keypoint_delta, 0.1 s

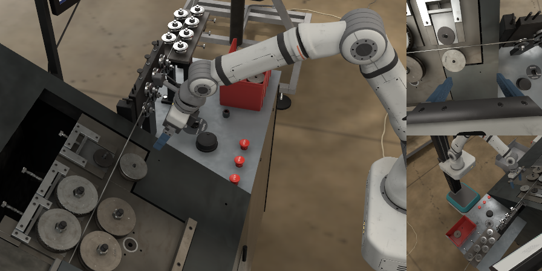R -99 1094 1140, -45 89 12, 26 0 97, 97. Camera 1389, 0 70 72, 100 0 0

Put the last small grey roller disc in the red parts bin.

R474508458491495495493496504
